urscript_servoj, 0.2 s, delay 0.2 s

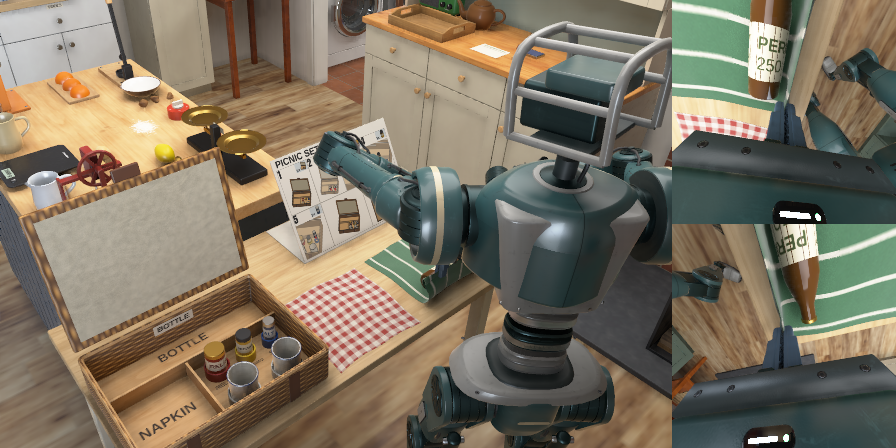R joints 76 17 -102 94 76 -75 -47, 412 -19 89, 0 1 -100, 80 60 0, 2. L joints 87 33 -120 123 69 -65 42, 313 113 89, 1 -1 -100, -80 -60 0, 3. Torso joints 458. Base. Camera -849 415 1102, 80 -2 -60, -2 -100 1
servoj([1.3275, 0.3030, -1.7717, 1.6388, 1.3185, -1.3086, -0.8221]) # right
rq_move(249) # right
servoj([1.5204, 0.5821, -2.1021, 2.1516, 1.1965, -1.1292, 0.7388]) # left
rq_move(249) # left
set_torso([0.458])
set_base([0.000, 0.000, 0.0000])

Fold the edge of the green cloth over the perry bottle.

servoj([1.3055, 0.1570, -1.7436, 1.3640, 1.3544, -1.2992, -0.9552]) # right
rq_move(255) # right
servoj([1.5470, 0.6575, -2.1302, 2.0263, 1.2703, -1.0640, 0.5260]) # left
rq_move(244) # left
